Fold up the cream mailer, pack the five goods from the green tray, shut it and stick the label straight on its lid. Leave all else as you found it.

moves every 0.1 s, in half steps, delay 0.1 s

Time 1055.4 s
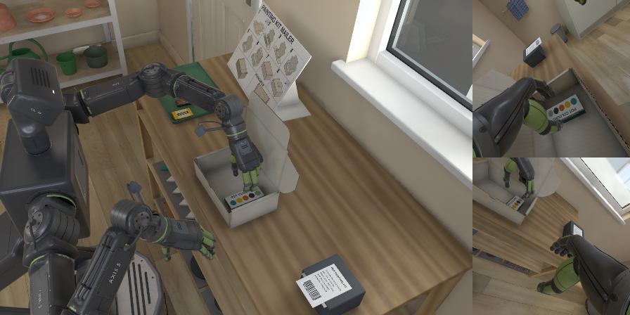C546 R469724392500600500594500533077t515501624i521593626m504593626r488594622l473593608e415711324 L502737464501600501448500585055t515488624i524419625m506418626r490460565l478460558e434699533

L437492601500478500500
L434502605499478503500
L434506605501480502500e421498592
L435506602501480502500e416498583
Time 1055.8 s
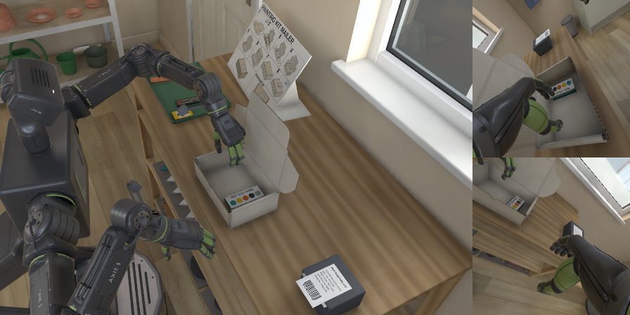C546 R469724392500600500594500533077t515501624i521593626m504593626r488594622l473593608e414711324 L488734487500600500433500574055t515488624i524419625m506418626r490460566l478460559e416695559

L439502601500478500500e413502574
L444500603500476500500
L448498608501470502500
L453500613501464502500
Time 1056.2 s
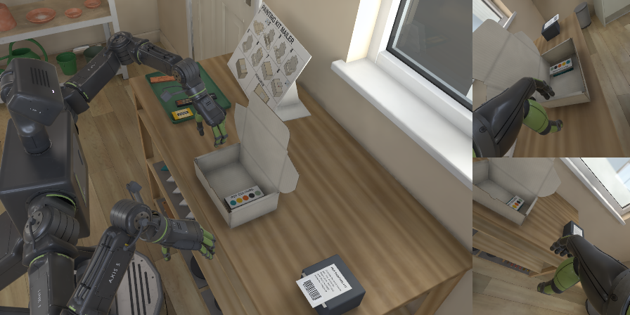C546 R469724392500600500594500533077t515501624i521593626m504593626r488594622l473593608e414711323 L475734509501600500421501561055t515488624i524419625m506418626r490460566l478460559e396697574

L463502616501456502500
L472506617501448502500e421508529
L478508615500442500500
L480508616500438500500
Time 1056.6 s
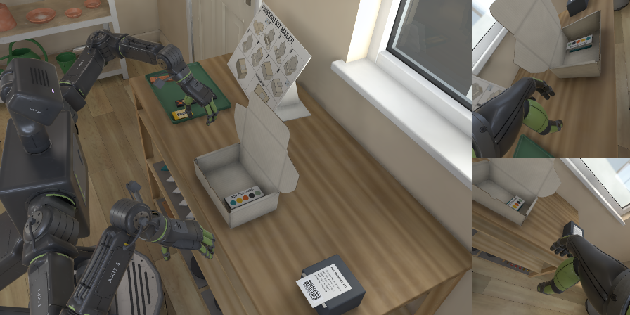C546 R469724392500600500594500533077t515501624i521593626m504593626r488594622l473593608e414711324 L467735534500600500404500529055t515488624i524419625m506418626r490460566l478460559e378700581

L481510618501436502500
L484514615503436501500
L487536593502436499500
L488556565500440500500
